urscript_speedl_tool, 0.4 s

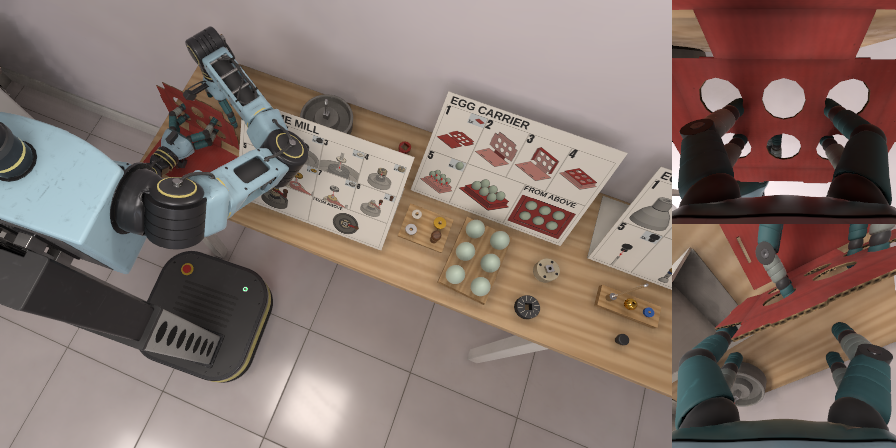R -278 1086 702, 0 100 0, -61 1 79, 98, tips 18 -56 131, 19 58 131, -19 58 131, -19 -58 131. L -363 1143 699, 50 9 86, -86 0 50, 73, tips 20 44 131, 19 -45 132, -19 -47 131, -19 46 132. Base. Camera 1235, 0 95 33, 100 0 0

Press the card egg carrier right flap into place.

speedl(in_tool([0.020, -0.002, -0.002, 0.00, 0.00, 0.03]), a=5) # right
rq_move(23) # right
set_thumb([0.001, -0.006, -0.003]) # right
set_index([0.000, 0.000, 0.000]) # right
set_middle([0.000, 0.000, 0.000]) # right
set_ring([0.000, 0.000, 0.000]) # right
speedl(in_tool([0.000, 0.000, 0.000, 0.00, 0.00, 0.00]), a=5) # left
rq_move(122) # left
set_thumb([0.000, 0.000, 0.000]) # left
set_index([0.003, 0.000, 0.000]) # left
set_middle([0.000, 0.000, 0.000]) # left
set_ring([0.002, 0.000, 0.000]) # left
set_base([0.000, 0.000, 0.000])
